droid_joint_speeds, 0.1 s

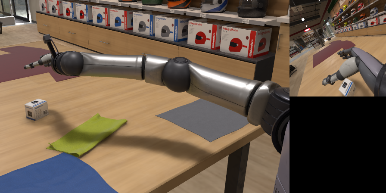R joints 99 42 77 39 28 44 -24, 745 -490 194, 96 -13 -26, -14 -99 0, 81, tips 13 -11 103, 18 88 105, 3 90 105, -11 90 102. Torso joints 617. Camera 338 458 473, 6 -92 -38, -100 -6 0

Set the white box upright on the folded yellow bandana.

[-0.17, 0.02, 0.33, 0.01, -0.22, 0.02, -0.04, 0.00, 0.000, 0.000, 0.000, 0.000, 0.000, 0.000, 0.000, 0.000, 0.000, 0.000, 0.000, 0.000, -0.007]
